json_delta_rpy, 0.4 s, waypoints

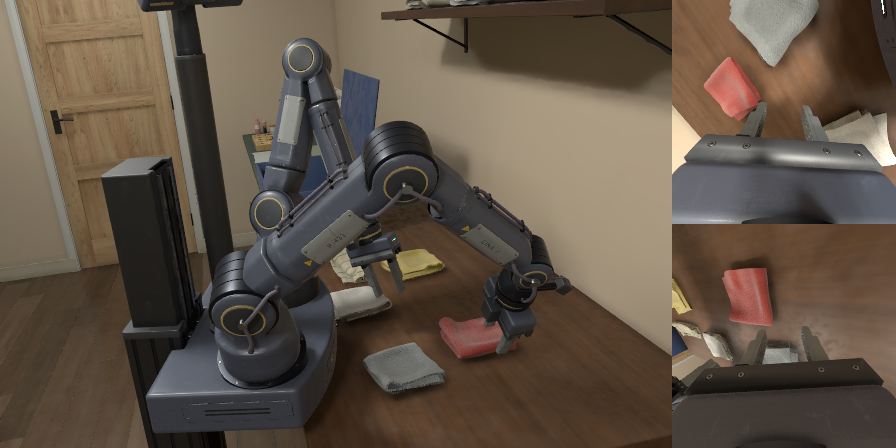R 492 -50 110, -13 47 -88, 23 -85 -48, 50. L 296 149 121, 30 -15 -94, -85 39 -34, 50. Base. Camera 280 -1063 711, -7 94 -33, 100 5 -8

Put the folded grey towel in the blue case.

{"right": {"position": {"x": 4.8, "y": 31.8, "z": -12.8}, "rotation": {"roll": 3.0, "pitch": 0.8, "yaw": -0.2}}, "left": {"position": {"x": -7.6, "y": -35.1, "z": -18.3}, "rotation": {"roll": -4.0, "pitch": -5.5, "yaw": -16.1}}, "base": {"forward": 0.0, "left": -0.1, "turn_left": 0.0}}
